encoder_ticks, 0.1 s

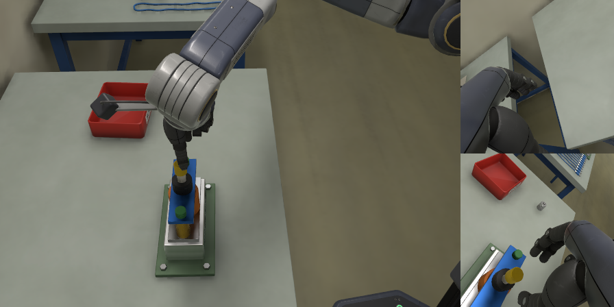R joints 18 100 -100 73 82 -115 144, 526 -184 228, 0 0 -100, -8 -100 0, 47, tips 15 16 125, 24 78 126, 6 78 125, -10 40 66, -22 39 59. L joints 69 61 -48 123 59 -107 26, 413 302 276, 0 0 -100, -100 0 0, 96, tips 15 12 123, 21 -106 124, 4 -106 125, -13 -107 122, -28 -104 102. Torso joints 613. Base. Camera 540 358 760, -12 -69 -71, -98 18 -1
2252,3191,914,2874,2982,736,3689,47,15,16,125,24,78,126,6,78,125,-10,40,66,-22,39,59,2835,2741,1501,3448,2716,831,2339,96,15,12,123,21,-106,124,4,-106,125,-13,-107,122,-28,-104,102,613,0,0,2048

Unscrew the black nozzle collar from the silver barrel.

2231,3193,876,2823,3021,748,3723,48,15,15,125,24,77,125,6,78,125,-10,40,67,-21,38,59,2834,2743,1503,3448,2718,829,2340,96,15,12,123,21,-106,124,4,-106,125,-13,-107,122,-28,-104,102,612,0,0,2048
